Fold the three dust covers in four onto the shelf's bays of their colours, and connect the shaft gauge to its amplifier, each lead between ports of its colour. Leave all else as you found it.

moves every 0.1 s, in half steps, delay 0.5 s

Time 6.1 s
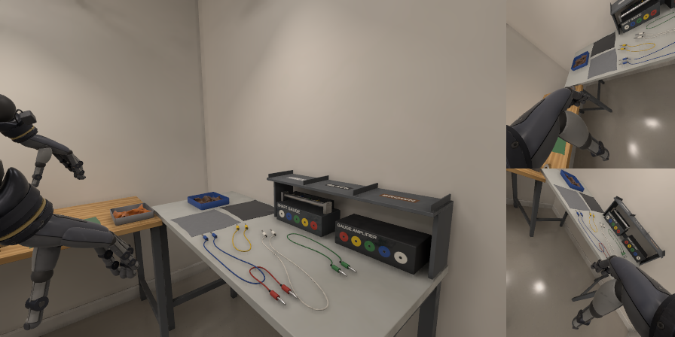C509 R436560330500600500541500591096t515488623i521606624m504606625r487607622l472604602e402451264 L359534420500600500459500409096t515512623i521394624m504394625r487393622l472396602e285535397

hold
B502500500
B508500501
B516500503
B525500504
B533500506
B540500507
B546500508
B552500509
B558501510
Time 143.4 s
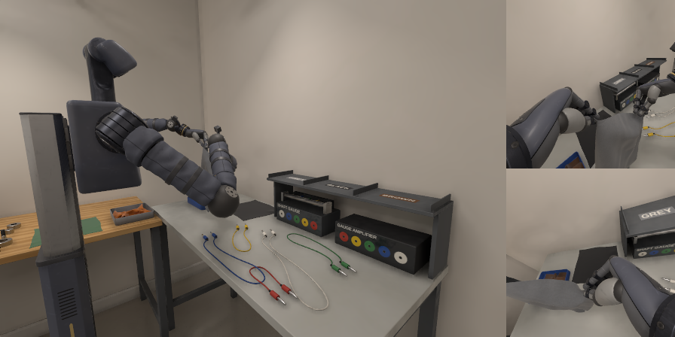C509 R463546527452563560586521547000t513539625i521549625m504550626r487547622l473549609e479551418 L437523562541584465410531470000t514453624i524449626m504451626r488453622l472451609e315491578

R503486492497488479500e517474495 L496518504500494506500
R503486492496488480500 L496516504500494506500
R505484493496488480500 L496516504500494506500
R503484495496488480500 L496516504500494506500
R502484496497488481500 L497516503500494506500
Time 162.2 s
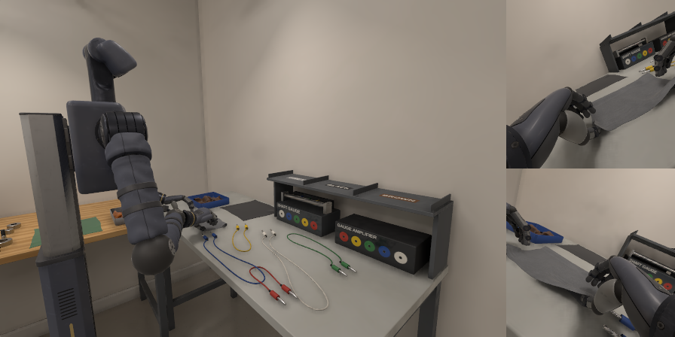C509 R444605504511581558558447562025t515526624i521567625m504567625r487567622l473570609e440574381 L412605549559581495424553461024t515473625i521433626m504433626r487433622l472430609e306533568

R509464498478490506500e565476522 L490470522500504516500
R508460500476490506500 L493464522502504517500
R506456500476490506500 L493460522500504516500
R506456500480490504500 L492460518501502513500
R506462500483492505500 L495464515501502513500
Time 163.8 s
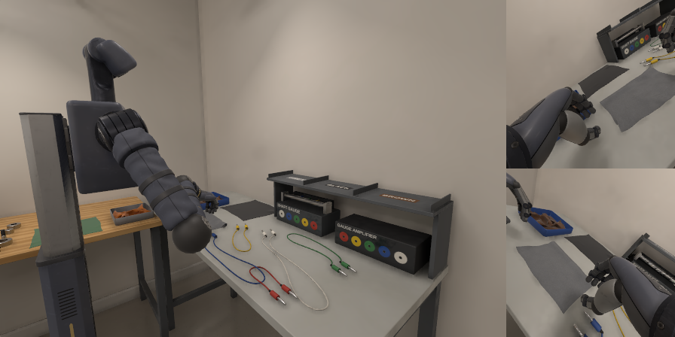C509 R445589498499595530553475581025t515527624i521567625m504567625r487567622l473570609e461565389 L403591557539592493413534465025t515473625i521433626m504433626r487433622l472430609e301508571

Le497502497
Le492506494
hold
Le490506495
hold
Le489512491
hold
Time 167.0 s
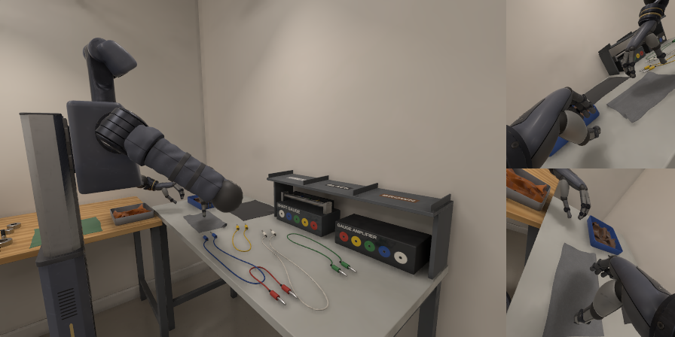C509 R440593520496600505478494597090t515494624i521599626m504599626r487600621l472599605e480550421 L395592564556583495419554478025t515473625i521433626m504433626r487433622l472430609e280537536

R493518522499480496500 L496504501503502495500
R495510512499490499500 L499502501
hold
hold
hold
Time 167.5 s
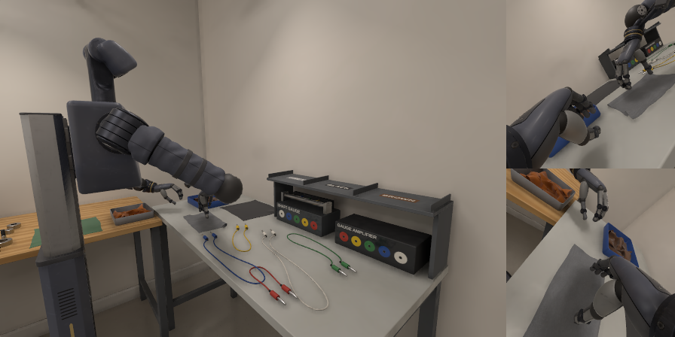C509 R437600529498600500451499587090t515494624i521599626m504599626r487600621l472599605e479547436 L393593565561579496422560482025t515473625i521433626m504433626r487433622l472430609e280545527

R501504499
R501510499
R500514500
R499516501
R499516501
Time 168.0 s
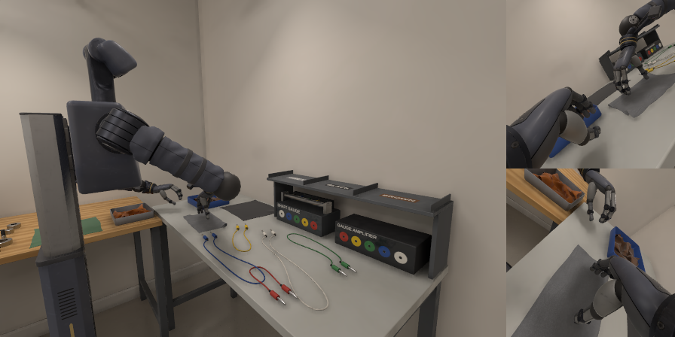C509 R436602532500600500446500584090t515494624i521599626m504599626r487600621l472599605e478547438 L393593566563578496423561484025t515473625i521433626m504433626r487433622l472430609e281546526

R500516500
R500514500
R499512499
hold
R500502497
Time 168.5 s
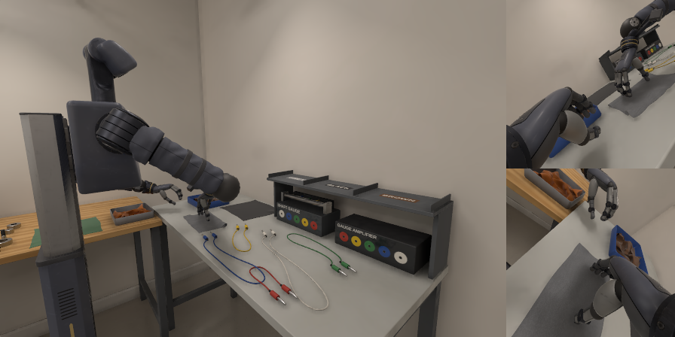C509 R436605532500600500446500584090t515494624i521599626m504599626r487600621l472599605e477548438 L393593566563578496423561484025t515473625i521433626m504433626r487433622l472430609e281546526

hold
hold
R500502500
hold
Rt500504500i500496500m500496500r500495500l500497502
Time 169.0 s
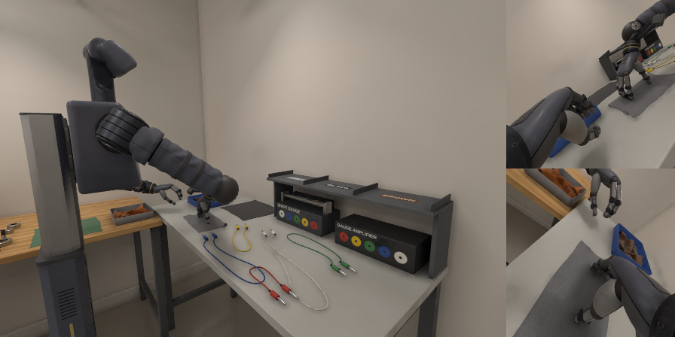C509 R436608532499600500446500584090t515494624i521599626m504599625r487600621l472599605e476549438 L393593566563578496423561484025t515473625i521433626m504433626r487433622l472430609e281546526

Rt500512500i500489500m500488500r500487500l500490504
Rt500512500i500489500r500487500
Rt500511500i500490500m500488500r500487500l500492502
Rt500511500i500489500m500488500r500489500l500493501 L500500500
Rt500505500i500494500m500492500r500498500l500496500
Rt500504500i500499500m500499500r500499500l500496500
Rt501509499i500497500m500499500r500498500l500495500
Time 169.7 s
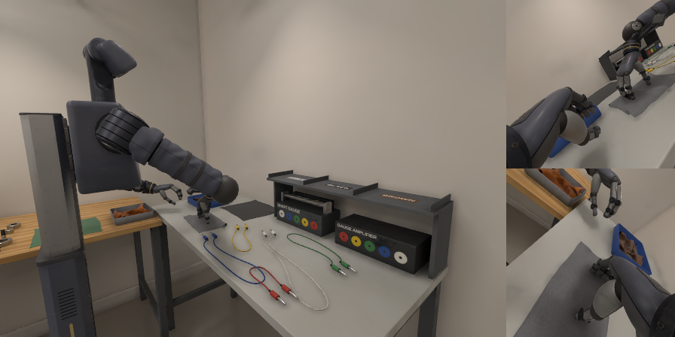C509 R436608532499600500446500584071t515504625i521589626m504591625r487588621l472591608e476549438 L393593566563578496423561484025t515473625i521433626m504433626r487433622l472430609e281546526

Rt501511499i500496500m500498500r500496500
Rt501510499i500495499m500497500r500496500l500496500
Rt500507499i500494499m500495500r500495500l500495500
Rt500506499i500494499r500495500l500495500
Rt500503500m500496500r500495500l500495500
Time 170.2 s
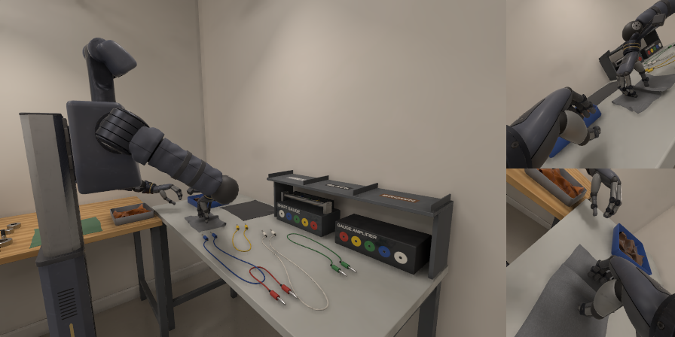C509 R436608531499600500446500584052t515514624i521581626m504582625r487580621l472582609e476549438 L393593566563578496423561484025t515473625i521433626m504433626r487433622l472430609e281546526

Rt500500501m500497500r500496500
Rt499498501i500500501m500497500r500497500l500497500
Rr500497500l500497500
Ri500499500m500498500
Rr500498500l500498500
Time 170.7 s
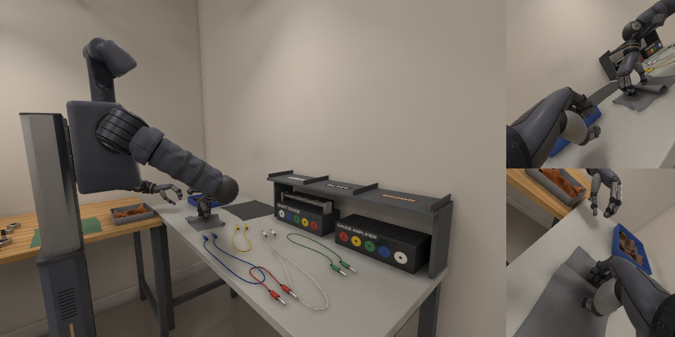C509 R436608531499600500446500584033t516526623i521573624m504576625r487573621l472575609e476549438 L393593566563578496423561484025t515473625i521433626m504433626r487433622l472430609e281546526

Rt500499500r500498500
Rt500498500
hold
Rt500501500i500499500m500499500
Rt500506499i500497500m500497500
Rt501508499i500496500
Rt501507499i500496500m500497500l501499500
Rt500505499i500496500m500497500r500499500l501498500
Rt500504500m500497500r500498500l500497500
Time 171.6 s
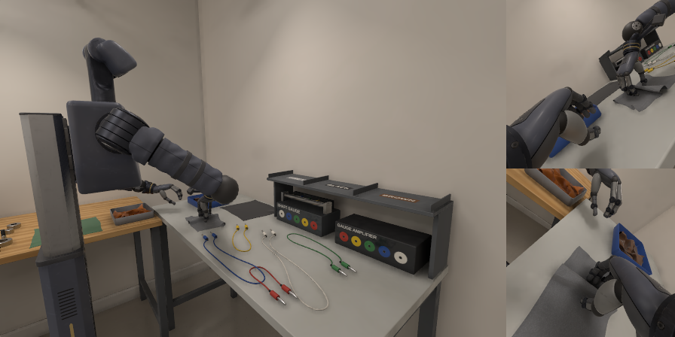C509 R436608531500600500446500584033t515524624i520571625m504573625r487567621l472570609e476549438 L393593566563578496423561484025t515473625i521433626m504433626r487433622l472430609e281546526

Rt500504500i500497500m500497500r500497500l500497500
Ri500497500m500497500r500497500l500497500
Rt500503499i500497499m500497500r500497500l500497500
Rt500503499i500497499m500497500r500497500l500497500
Rt500506498i500495499m500497499r500497500l500497500
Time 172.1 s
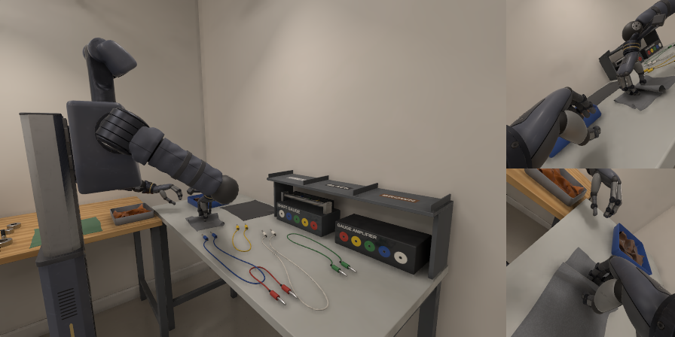C509 R436608532500600500446500584018t516533623i520566625m504568625r487566621l473568609e476549438 L393593566563578496423561484025t515473625i521433626m504433626r487433622l472430609e281546526

Rt501511496i500493498m500496499
Rt501510496
Rt501508498i500496499m500497500r500499500l500499500
Ri500496499m500498500l500499500
Ri500495499m500498500r500498500l500498500
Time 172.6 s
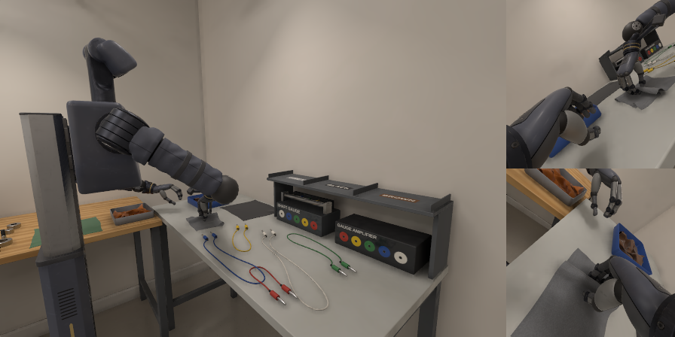C509 R436608531500600500446500584009t516539622i520561624m504564624r487561621l472563609e476549438 L393593566563578496423561484025t515473625i521433626m504433626r487433622l472430609e281546526

Rt501508497i500493498m500497499r500497500l500497500
hold
Rm500497499
hold
hold
R500498500t500509497i500493498r500499500
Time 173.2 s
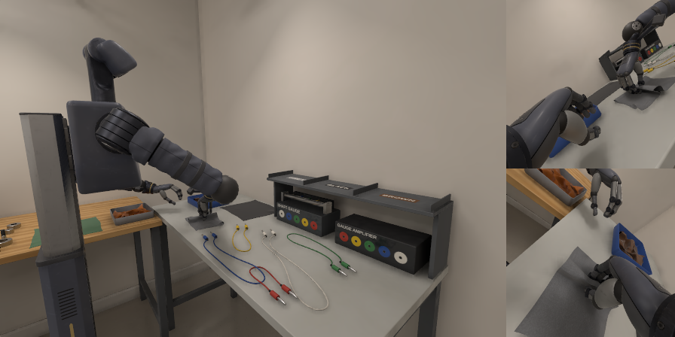C509 R436608531500600500446500584001t517544621i521559624m504560624r487558621l472560609e476549438 L393593566563578496423561484025t515473625i521433626m504433626r487433622l472430609e281546526

R501492501m501497499
R501490501i499492498l500499500
Rt500510496m500496499r500499500
Ri499491497r500498500l500499500
Rm500496499l500499500
hold
Ri500491497
hold
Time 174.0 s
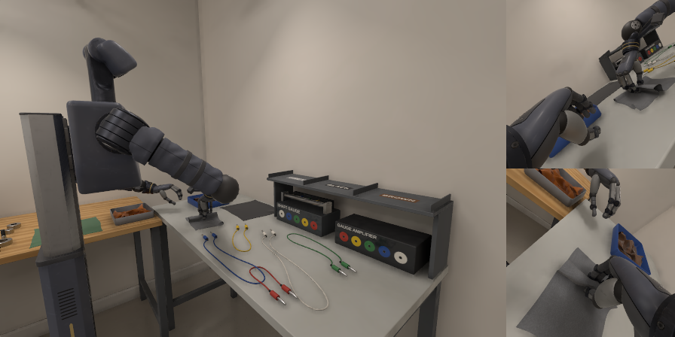C509 R436607532500600500446500584000t517544622i521559625m504559624r487557622l472558609e476549438 L393593566563578496423561484025t515473625i521433626m504433626r487433622l472430609e281546526

Rt501511496l500499500
hold
R500494500i500490497m500496499r500499500
R500486497
R501476499t500512495
R501472499m500495498r500498500l500499500e513482502
R501468499i499490496
R501468499
R500470497
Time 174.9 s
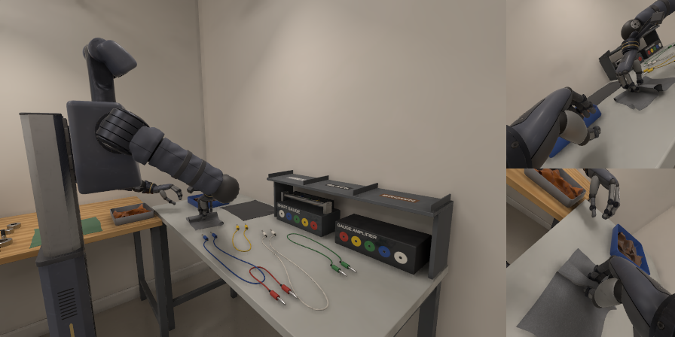C509 R436605532500600500446500584000t517543622i521558625m504558625r487555622l472556609e477548438 L393593566563578496423561484025t515473625i521433626m504433626r487433622l472430609e281546526

R499472499500498500500
R497480500
hold
R500498500
hold
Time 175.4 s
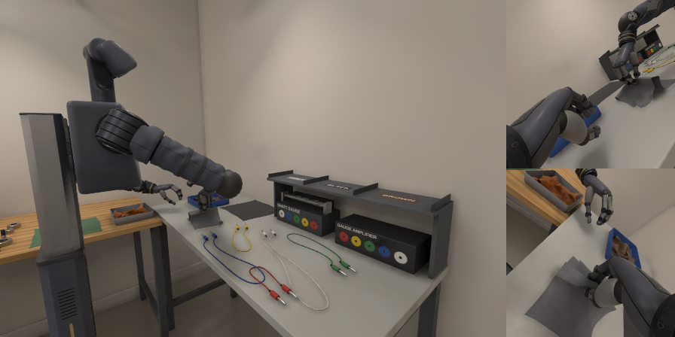C509 R437597531500600500446500584000t517543622i521558625m504557625r487553622l472555609e479544438 L393593566563578496423561484025t515473625i521433626m504433626r487433622l472430609e281546526

hold
R500498500
R499490501
R497480500
R499472501
R500468503
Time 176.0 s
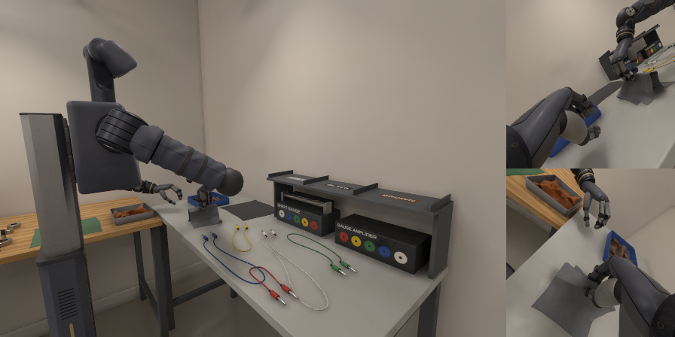C509 R437595531500600500445500584000t517543622i521558625m504557625r487553622l472555609e480543438 L393593566563578496423561484025t515473625i521433626m504433626r487433622l472430609e281546526

R500470503
R500474500
R500484500
hold
hold
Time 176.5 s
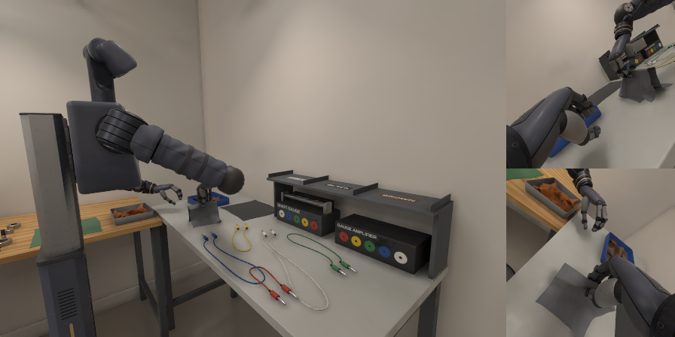C509 R436589532500600500445500584000t517543622i521558625m504557625r487553622l472555609e481541439 L393593566563578496423561484025t515473625i521433626m504433626r487433622l472430609e281546526

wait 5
R501492499
R503482500
R504474502
R505472503
R507470502500502500500
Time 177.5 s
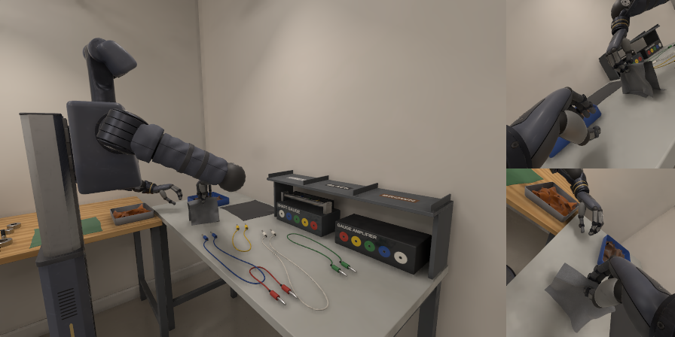C509 R436586532500600500445500584000t517543622i521558625m504557625r487553622l472555609e482539440 L393593566563578496423561484025t515473625i521433626m504433626r487433622l472430609e281546526

R509472498
R511474498500504500500
R514474498500506500500
R516474497500506500500
R517476495500506500500
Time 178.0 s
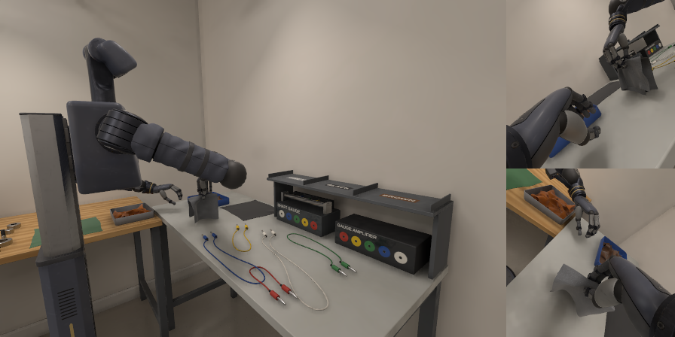C509 R437579532500600500445500584000t517543622i521558625m504557625r487553622l472555609e483537440 L393593566563578496423561484025t515473625i521433626m504433626r487433622l472430609e281546526

R519482494500506500500
R517486495500504500500
R510492496
R504496499
hold
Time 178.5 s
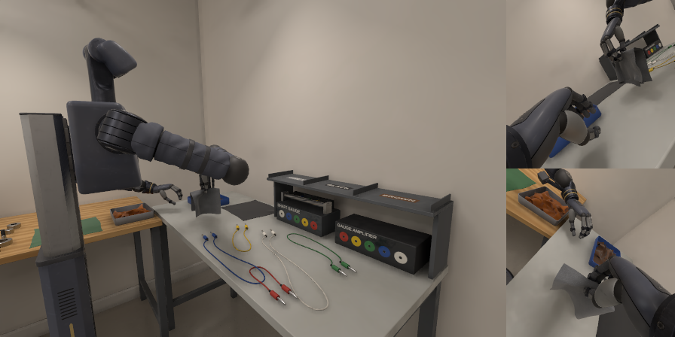C509 R441573531500600500449500586000t517543622i521558625m504557625r487553622l472555609e485533439 L393593566563578496423561484025t515473625i521433626m504433626r487433622l472430609e281546526

R500500500
hold
hold
hold
hold
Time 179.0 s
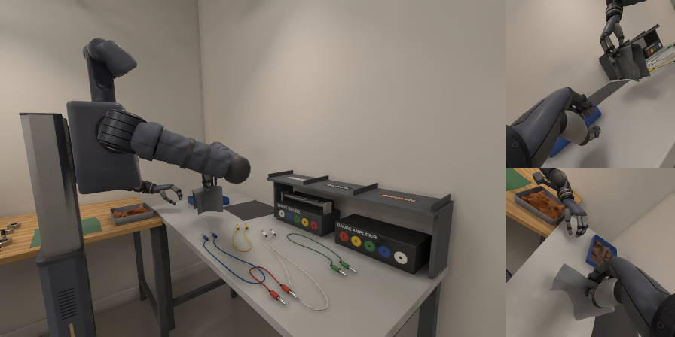C509 R444571531500600500451500587000t517543622i521558625m504557625r487553622l472555609e486532437 L393593566563578496423561484025t515473625i521433626m504433626r487433622l472430609e281546526

hold
hold
hold
hold
hold
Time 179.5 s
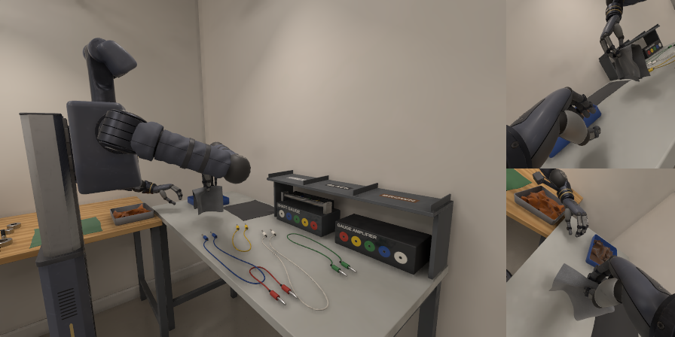C509 R444571531500600500451500587000t517543622i521558625m504557625r487553622l472555609e486532438 L393593566563578496423561484025t515473625i521433626m504433626r487433622l472430609e281546526

hold
R510488496500504500500
R517476493503510500500
R523466490504512502500
R525466489504512502500
R528466489503512500500e514478480
R528466489503512500500
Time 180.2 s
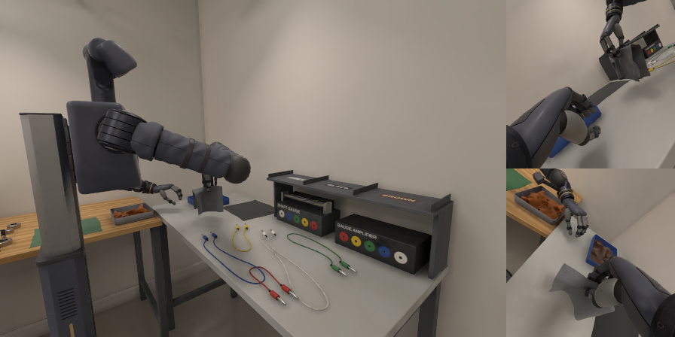C509 R444571531500600500451500587000t517543622i521558625m504557625r487553622l472555609e486532437 L393593566563578496423561484025t515473625i521433626m504433626r487433622l472430609e281546526

R529464490501512501500
R529464490501512501500
R532464493504514502500
R533464492504514502500
R536462489504516502500
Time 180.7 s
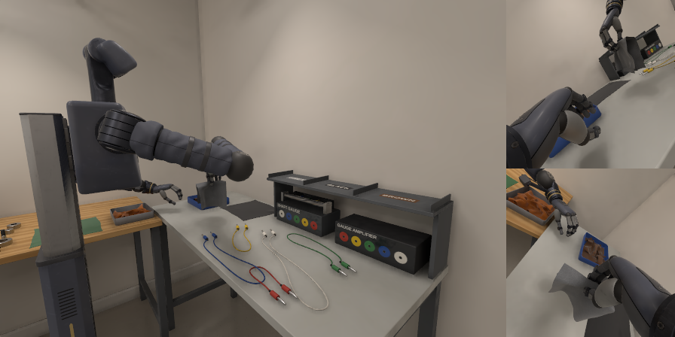C509 R450562528499600503461497592000t516543622i521558625m504557625r487553622l472555609e490528431 L393593566563578496423561484025t515473625i521433626m504433626r487433622l472430609e281546526

R536462487503516500500
R538464488503516500500
R538464488504516502500
R538466488506516500500
R540468488506516500500
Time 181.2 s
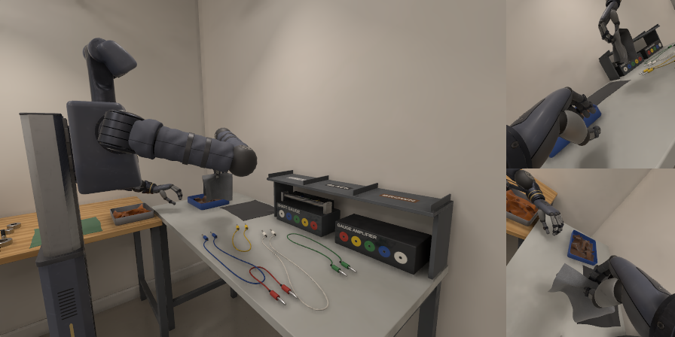C509 R459552526498600506473493596000t516543622i521558625m504557625r487553622l472555609e492524426 L393593566563578496423561484025t515473625i521433626m504433626r487433622l472430609e281546526

R542470487507518499500
R545468487507518499500
R546468489507518499500
R550468490509520498500
R552468489509520498500
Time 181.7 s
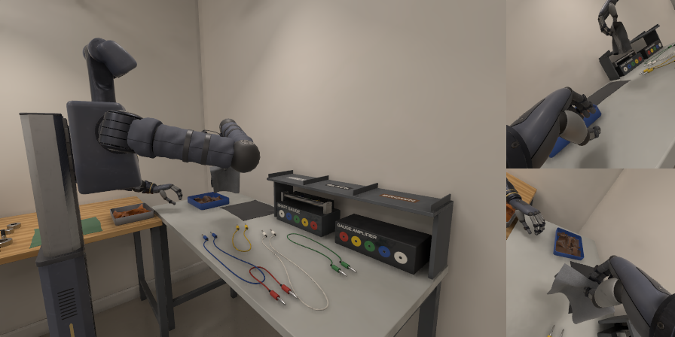C509 R469543523499599511488489599000t516543622i521558625m504557625r487553622l472555609e494520420 L393593566563578496423561484025t515473625i521433626m504433626r487433622l472430609e281546526

R552466486509520498500
R552466489509520498500
R551468492509520498500
R551472492510520499500e501486483
R554474492510520499500
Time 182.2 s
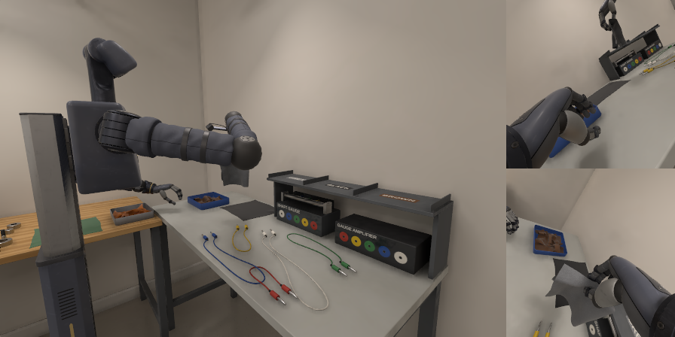C509 R482534520502598518505482598000t516543622i521558625m504557625r487553622l472555609e495517413 L393593566563578496423561484025t515473625i521433626m504433626r487433622l472430609e281546526

R556476491509520498500
R554478492509520498500
R553484493509520498500
R551490497509520498500
R552494502510520496500
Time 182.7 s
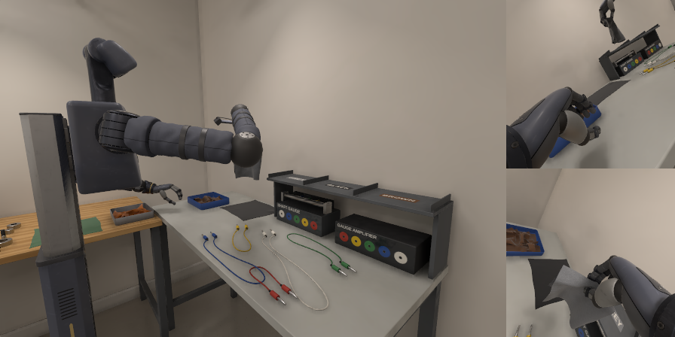C509 R496526518507597525523474594000t516543622i521558625m504558625r487553622l472555609e495514408 L393593566563578496423561484025t515473625i521433626m504433626r487433622l472430609e281546526

R554496503510518494500t501513495
R554498503510518494500
R554498503510518494500
R552498502510516491500i500489497
R552498502510516491500
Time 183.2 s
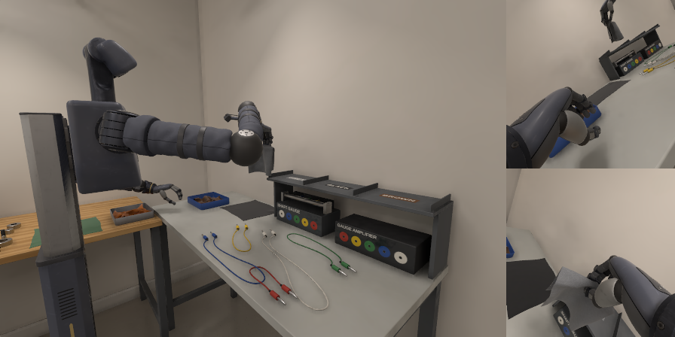C509 R511521516514594531539466586000t516543622i521558625m504558625r487553622l472555609e495514406 L393593566563578496423561484025t515473625i521433626m504433626r487433622l472430609e281546526

R552498504509516492500i499489496l501499500
R553498509510516494500t501514494i499489496m501494498r500499500
R552498513512516492500e499508514
R549500516509516492500e499508520
R544500517509516492500e499508523
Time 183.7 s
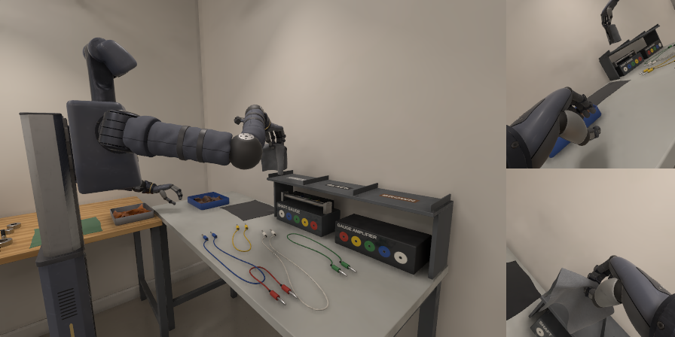C509 R525520517526589536549455575000t516543622i521558625m504558625r487553622l472555609e494517406 L393593566563578496423561484025t515473625i521433626m504433626r487433622l472430609e281546526

R542500517509514492500
R537504518507512493500
R536508519507512493500
R537512521506510492500
R538514522505510493500
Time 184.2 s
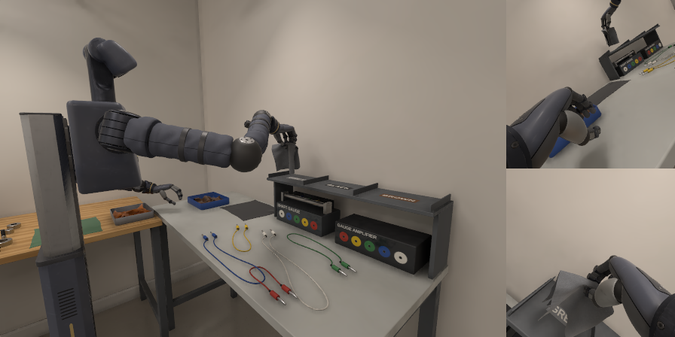C509 R540520521537584540556446563000t516543623i522558626m504557625r487553622l473554609e494519412 L393593566563578496423561484025t515473625i521433626m504433626r487433622l472430609e281546526

R537514521505510493500
R533516519505508493500
R532516517506508495500
R527516516506508495500
R516510509
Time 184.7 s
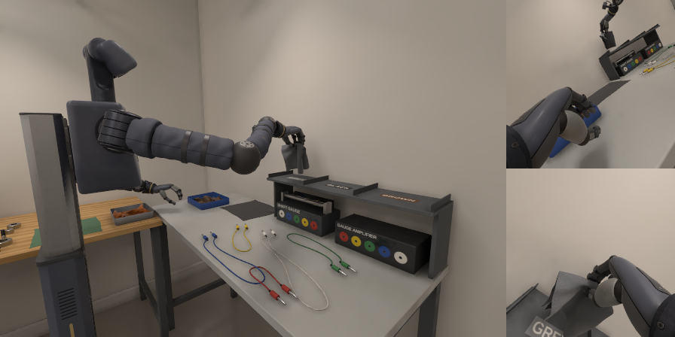C509 R551522526546579540559439553000t516543623i522558626m504557625r487553622l473554609e493522420 L393593566563578496423561484025t515473625i521433626m504433626r487433622l472430609e281546526

hold
hold
hold
hold
hold
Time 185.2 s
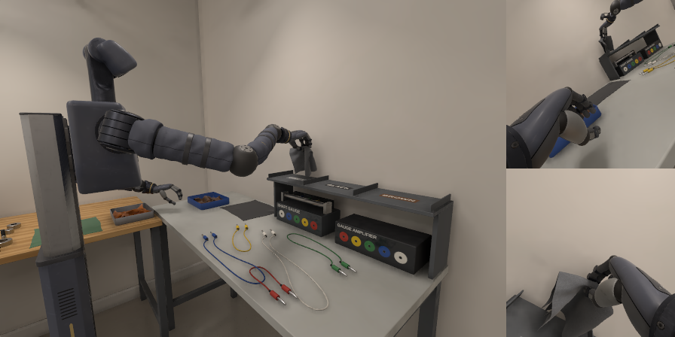C509 R559526531553575540559434546000t516543623i522558626m504557625r487553622l473554609e491525427 L393593566563578496423561484025t515473625i521433626m504433626r487433622l472430609e281546526

hold
hold
R500500500497500505500
R497500500492500509500
R497496500489500512500
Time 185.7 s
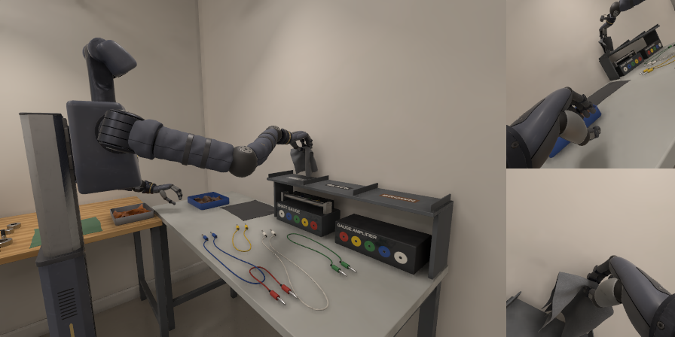C509 R559526531553575540559433545000t516543623i522558626m504557625r487553622l473554609e491525427 L393593566563578496423561484025t515473625i521433626m504433626r487433622l472430609e281546526

R497498500488500516500
R499496499488500516500
R499498499488500516500
R500498500486500518500
R500496500485500519500
